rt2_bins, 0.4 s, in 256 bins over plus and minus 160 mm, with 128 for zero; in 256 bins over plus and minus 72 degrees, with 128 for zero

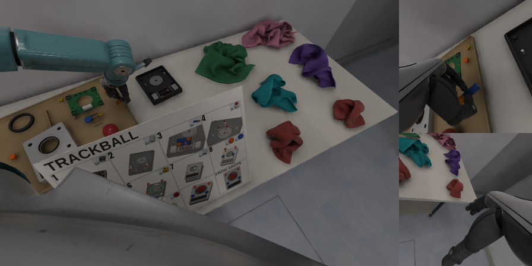R 392 -410 189, 0 0 -100, 100 0 0, 96, tips 15 -12 123, 21 106 124, 4 106 125. L 429 428 51, -14 -8 -99, -17 -98 10, 3, tips 18 -33 107, 18 -57 108, 7 -45 63. Base. Head 20 60. Camera 122 23 570, 47 17 -87, 34 -94 0

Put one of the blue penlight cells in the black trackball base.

0 128 128 128 128 128 128 0 128 128 128 128 128 128 128 128 128 190 68 128 124 132 94 255 128 128 128 128 128 128 128 128 128 128 128 128 128 128
